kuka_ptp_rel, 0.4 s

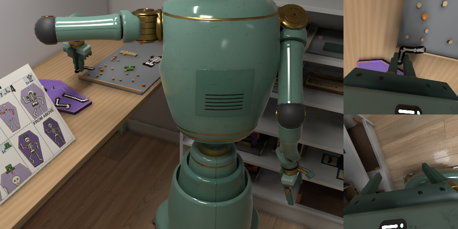R joints -42 -6 14 84 152 33 118, -29 -339 468, 0 -29 -96, -84 52 -16, 110. L joints 88 103 -96 113 101 -77 5, 352 544 849, 15 7 -99, -49 -86 -13, 15. Torso joints 258. Base. Camera -1196 189 1648, 83 -2 -56, -3 -100 0

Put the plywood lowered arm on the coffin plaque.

R: PTP_REL {A1 0.34, A2 -0.01, A3 0.11, A4 -0.65, A5 -0.10, A6 -0.23, A7 0.10}
L: PTP_REL {A1 2.92, A2 6.63, A3 -3.99, A4 -9.54, A5 8.45, A6 -1.15, A7 -42.62}
L: GRIP(0.0)
SET_torso({t1 2.2})
